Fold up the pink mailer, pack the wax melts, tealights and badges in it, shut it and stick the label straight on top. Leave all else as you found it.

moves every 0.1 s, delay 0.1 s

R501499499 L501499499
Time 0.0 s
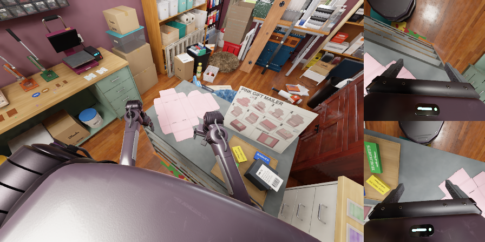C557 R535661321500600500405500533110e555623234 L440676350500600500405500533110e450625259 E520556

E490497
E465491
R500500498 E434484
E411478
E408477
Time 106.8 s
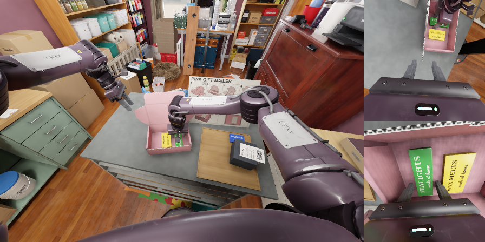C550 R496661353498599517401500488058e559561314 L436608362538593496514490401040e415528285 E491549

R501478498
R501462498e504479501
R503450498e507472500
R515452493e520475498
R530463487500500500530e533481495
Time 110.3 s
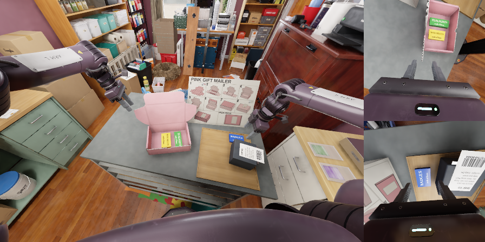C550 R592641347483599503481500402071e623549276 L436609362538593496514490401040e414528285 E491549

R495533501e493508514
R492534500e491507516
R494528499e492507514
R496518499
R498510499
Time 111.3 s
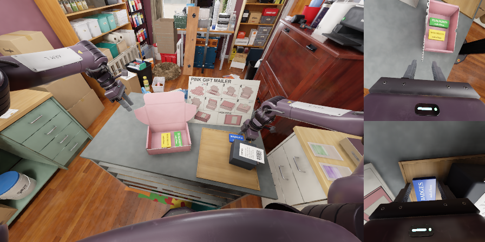C550 R590660348482598503481500402071e619553283 L436609362538593496514490401040e414528285 E491549

hold
hold
hold
hold
hold
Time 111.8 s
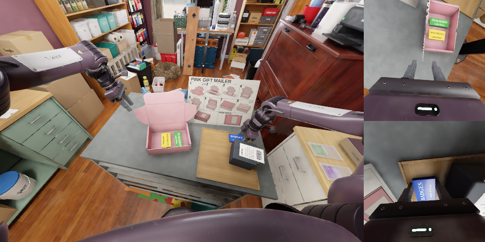C550 R590660348482598503480500402057e619554282 L436609362538593496514490401040e414528285 E491549

hold
R499495499500499499494
R500488499
R499477499
R499464498
R499456498
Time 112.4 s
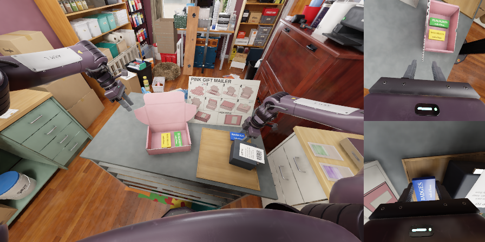C550 R590653348483599503481500402057e620552281 L436609362538593496514490401040e414528285 E491549

R499455498
R499466498
R499484499
hold
hold
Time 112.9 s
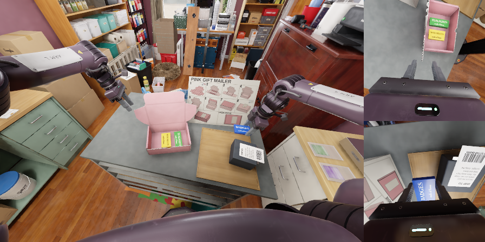C550 R590637348483599503481500402057e622548277 L436608362538593496514490401040e414528285 E491549

hold
R475498497501509500500
R450497496501518500500e493497511
R441497495500521500500e488495518 L498499498500500500500
R442496496500521501500e487497520 L498500498
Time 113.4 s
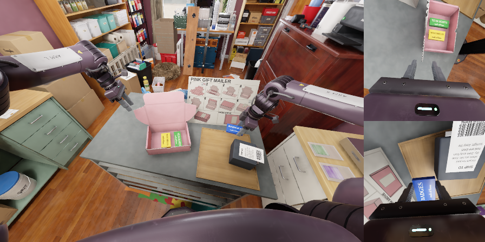C550 R576636347484599507464501407057e621548278 L436608362537593496514490401040e414528285 E491549

R443497496500521501500e484498523
R443498495500520501500e479497527
R443497495500520500500e473498531
R444496496500521500500e469498532
R443498495500521501500e463500533
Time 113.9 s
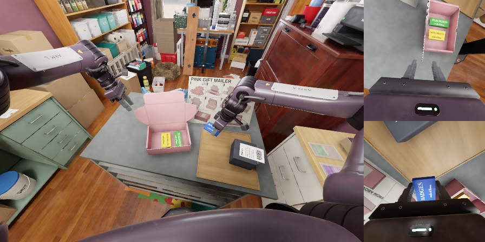C550 R545635345488598512431500428057e611546291 L436608362537593496514490401040e415528285 E491549

R443498495500520501500e459501532
R444498496500520500500e453500531
R444499496500521500500e449502528
R444500495500521501500e446504524
R445500496500520501500e442506520 L500499498
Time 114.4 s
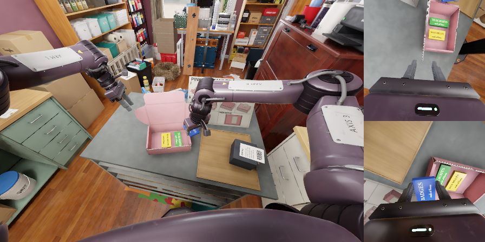C550 R513635343493598516408500461057e588546307 L436608362537593496514490401040e415528285 E491549

R445500496500519500500e440505515
R446502496501517500500e439507510
R449510496501510500500e446510504
R457522496e453514500
R476538497
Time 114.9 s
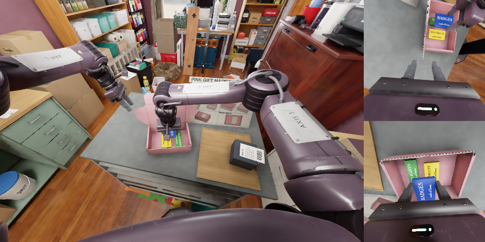C550 R484639341498599517401500488057e557549314 L436608362538593496514490401040e415527285 E491549

R493547499
R502538499
R503520499500500501517
R502507500
hold
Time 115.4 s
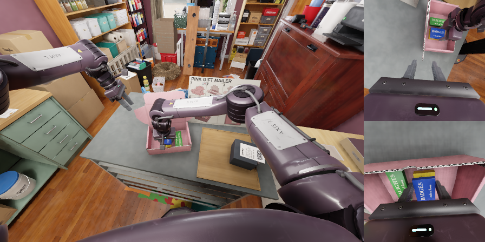C550 R479656341498599517401500488057e547560313 L436608362537593496514490401040e415528285 E491549

R501499499
hold
hold
R502495499
R502472499
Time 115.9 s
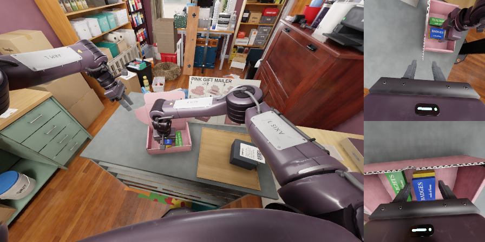C550 R479656341498599517401500488074e548560313 L436608362538593496514490401040e415528285 E491549

R502448499500500500497e507471502
R510440500500499500507e513465501
R519446501500496500490e520468500
R526463502499477499468e527464497
R529480503498456498500e530469495
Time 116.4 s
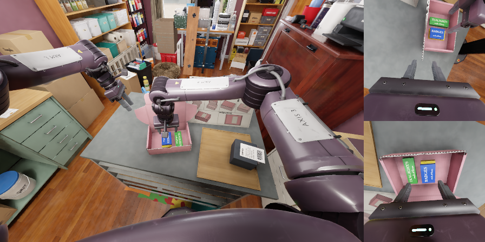C550 R485631342496598517402500480071e555547314 L436608362538593496514490401040e415528285 E491549

R530489503498447497500e531481494
R529490503499446497500e527484493
R528491502499447497500e523488493
R527491502500448497500
R527490503501448497500
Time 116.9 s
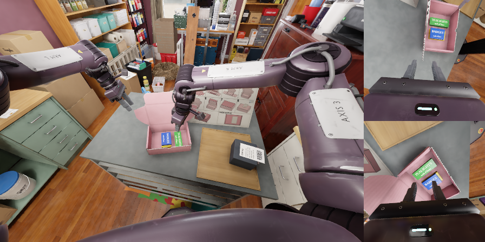C550 R500625344489599507464502407040e572533310 L436608362537593496514490401040e415528285 E491549

R528490503501447497500
R528491502501446498500e507485493
R528491503502446498500e505482492
R528490503503446498500e503483492
R527490502503446499500e502483491
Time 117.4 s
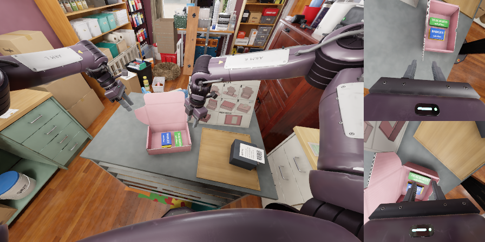C550 R515620346491600499562505422040e579525305 L436609362537593496514490401040e415528285 E491549

R528490503503446499500
R527490504503446500500
R523488509502445501500
R517485514502446501500
R509484519503447501500e483493502
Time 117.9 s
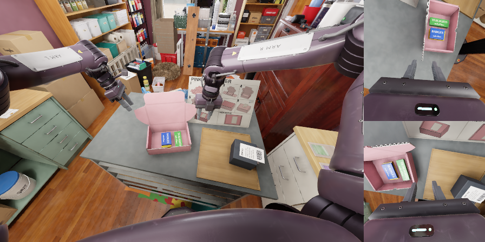C550 R529614351493600495599507515040e581516300 L436608362537593496514490401040e415528285 E491549

R500485521502448502500e481502508
R495486521501449502500e475505511
R494486522501448502500e468502509
R494486521501449502500
R494486519500452502500
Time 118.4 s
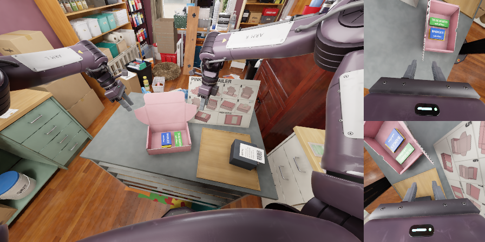C550 R528606363495600492540509591040e571514302 L436609362537593496514490401040e415528285 E491549

R488493520500460502500
R477508523500474501500
R476516519500487501500
R486510508500495501500
hold
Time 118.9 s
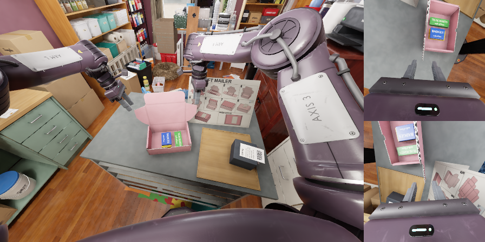C550 R519607374497599490488510599040e550521306 L436609362538593496514490401040e415528284 E491549

R502498497501500500500
hold
hold
hold
hold
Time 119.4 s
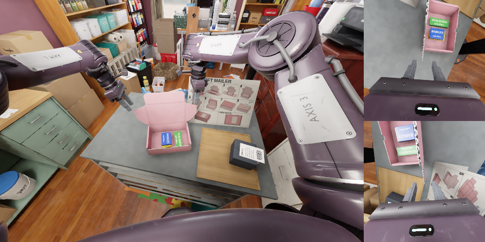C550 R519607375498599490487509599040e549522307 L436608362537593496514490401040e415528285 E491549

R502501498
hold
R502500497
hold
hold
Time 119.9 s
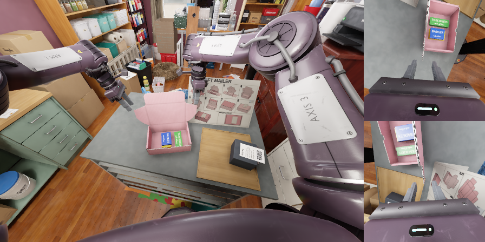C550 R519608374498599490488509599040e549522307 L436608362537593496514490401040e415528285 E491549

R501510496e496514506 L503509500500501501500
R501520494499500500500e499520508 L506519502
R501523495e499522508 L508521501499501500500
R501520496500500500490e499520507 L509518499500501500490
R501514496 L506513497
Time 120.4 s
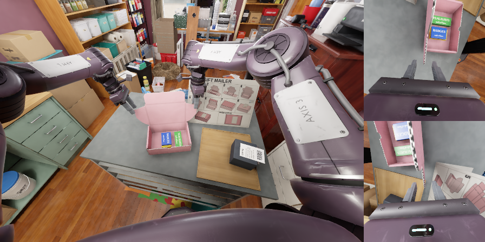C550 R519616373498599489487510599040e551528309 L439616363537593494512489401040e417532287 E491549

R501506496500500500460 L503506496500500500460
R500501496
hold
hold
hold
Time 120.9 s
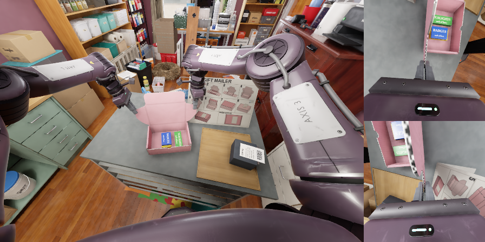C550 R519619373498599489487510599003e552531311 L440619363537593495512490401002e417534288 E491549

R501500498 L501500498
R501500497500502500500 L501500497500498500500
R501500492501512499500 L502500492500488501500
R501499487501524497500 L504500486500476503500
R499499481501536497500 L508500480500464504500
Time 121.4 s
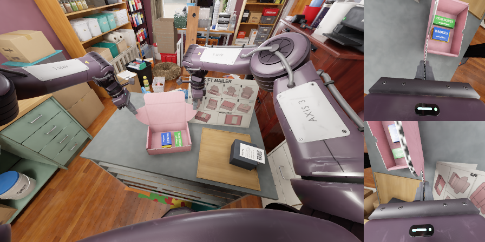C550 R519619371498599490501510600002e554530310 L440618361535594500525490404002e413533285 E491549

R495499477502545496500 L512500477501455504500
R492500475503549497500 L517500476503451503500e469507476
R489501475505549498500 L520501478505451502500
R487503476506547500500 L522503480507453501500
R486504478508545502500e512507500 L523505482509455500500
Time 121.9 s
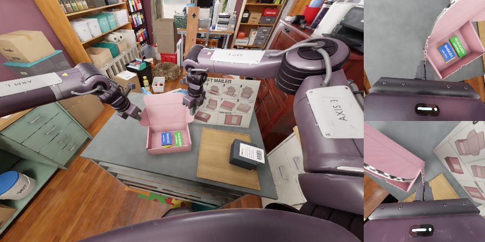C550 R515618360498600501577501564002e569532311 L448618351515594531591499458002e393536272 E491549

R487506479511541504500e510500498 L522507483512460499500
R488509479515535506500e510502498 L519510483515466498500
R493512479518524507500e513506498 L514513481519476498500
R497515479521514506500e512509499 L509517479522486500500
R501519479524506505500e508513501 L505520480525495501500
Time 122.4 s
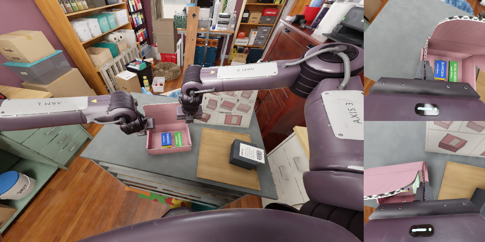C550 R508623349497595532600501506002e578534309 L457624341490579560598498519002e398539278 E491549

R503521481525501503500e504518503 L503522482525500503500
R503519485523499502500 L501521486523502504500
R502517489519498501500 L500518490519502504500
R501510494511499501500 L499511493511500502500
L500503497504500501500
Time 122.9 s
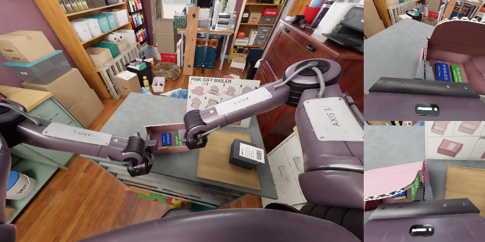C550 R510633341492573568600505507002e577542311 L458634334487547588598495517002e405549284 E491549

R500499498500500500500 L500500498
hold
R500499499500500500524
L500500499
hold
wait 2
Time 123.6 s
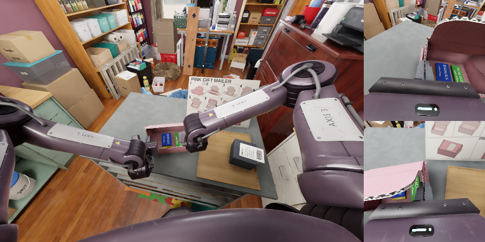C550 R510634341492572569600504508002e576543312 L458634334487545588598496517002e406549285 E491549

hold
R500498497
R501489489
R504480481499501500500
R522480487494504502500
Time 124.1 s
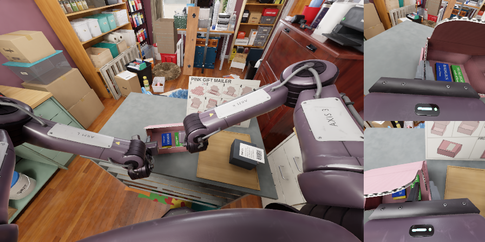C550 R510632339492572569600505507026e576542311 L458634334487545588598496517002e406549285 E491549

R541484500487509505500
R537482506481519510500e551488474
R520476506477528514507e522481483
R507472507475533514500e503474490
R500471507475536513538e494475495
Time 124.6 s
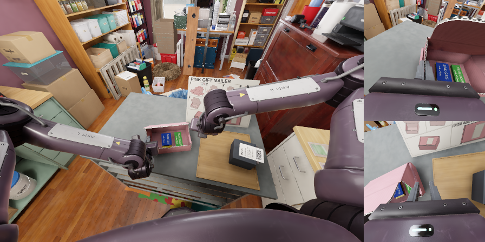C550 R523621338496587548596517477026e594535302 L457634334486545588598496517002e405550285 E491549

R491471508478538510500e476469501
R482473509480539507540e459464505
R472475508483540505540e450470507
R463478506486538503534e448479507
R454484504490533502500e445489508
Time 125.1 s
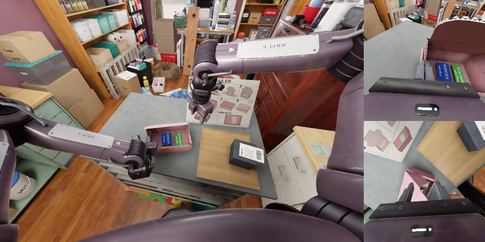C550 R517606343500599510550509414063e580518302 L458635334486545588598496517002e406550285 E491549

R446490501494526501500e443495506
R443496497498515500500e443498503
R445500494500505500500e448503501
R465502494e468504500
R489501497
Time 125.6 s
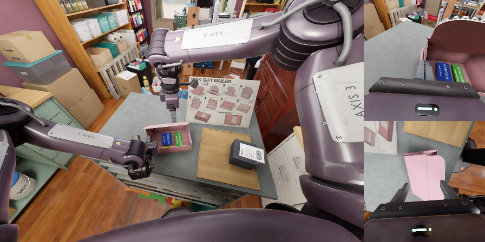C550 R489601343501600500512500401083e551514303 L458635334487545588598496517002e406550285 E491549

hold
hold
hold
hold
R500499499
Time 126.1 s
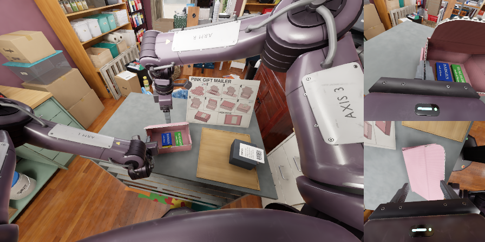C550 R486602343500600500512500401083e548515303 L458635334486545588598496517002e406550285 E491549

R500498499
hold
hold
hold
R501516501500499500500
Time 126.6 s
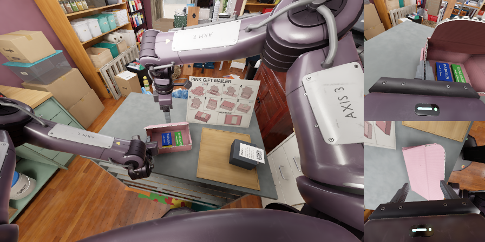C550 R486601343500600500512500401083e548514303 L458635334486545588598496517002e406550285 E491549

R502530501500498500500
R503527496498498500500
R503519491497499500500
R503519488496500499500
R503521488494500499500
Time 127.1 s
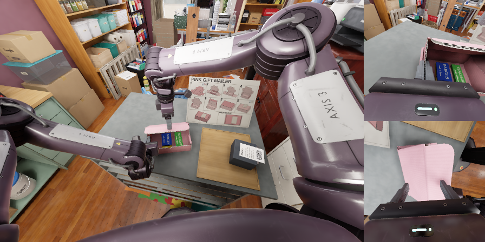C550 R486613341500600496515496401082e548520306 L458635334486545588598496517002e407550286 E491549

R502523491493500499500
R502523495492500499500
R502520499493500499500
R501516501496500499500
R502505499500500500500
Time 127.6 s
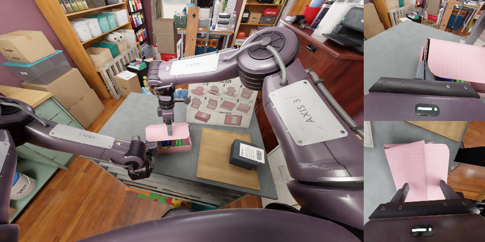C550 R486624340502598481514481403083e543529309 L458635333487545588598496517002e407550285 E491549

R502493495504499500500
R502485495507500501500
R502483496506500501526 L501498498500499500520
R502484496501500500500e500489495 L501498499
R502486495496500499500
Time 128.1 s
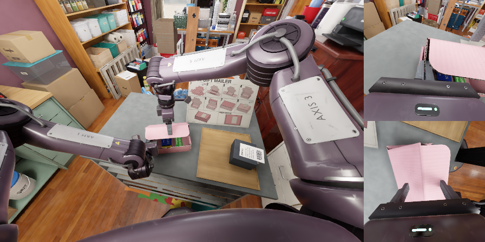C550 R487618338501599488514488402082e547525308 L458635334486546588598496518002e406550285 E491549

R501486494493500499500
R501486494493500499500
R502486494493500499500
R502487494493500499500 L502499496500501499500
R501492496e488497496 L503502489495503497500
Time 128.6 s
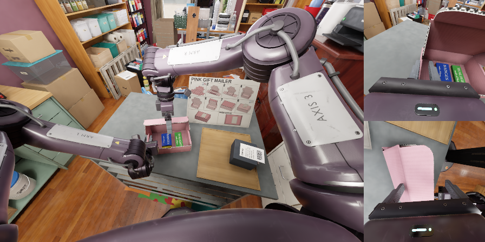C550 R487610336504597475514475404109e543521306 L458635334486546588598495518022e406550284 E491549

R500497498499500501500 L504504482489505494540
R490499496499501505500 L504504477486506494540
R480499495498503509500 L503503476487506495540e495464486
R481499496499503509500 L498502483490505495540e456498470
R485499497499502507500 L489500493493503496540e439518459
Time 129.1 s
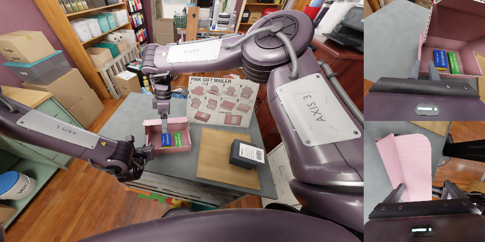C550 R481609334495596471514472405109e542522306 L459637324500563577599488510023e409531283 E491549

R486499497499501505500 L484499497494503497540e451516460
R488499497500501505500 L485499498495503497540e466509465
R488499497500502507500 L482501498492504496540e467511459
R483499496499503509500 L472506499486507493538e463514444
R478499496498503511500 L466511504482509491500e470517447
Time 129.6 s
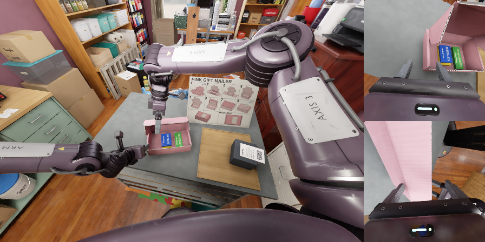C550 R473609333482594471514473405109e547526308 L450638322510574567598482505064e384538261 E491549

R474498495498503511500 L474515517482509491500e489518482
R477498496498503510500 L487514525484507492500e503512512
R489500499499502506500 L498508516490504495500e506505516
L502501504
hold
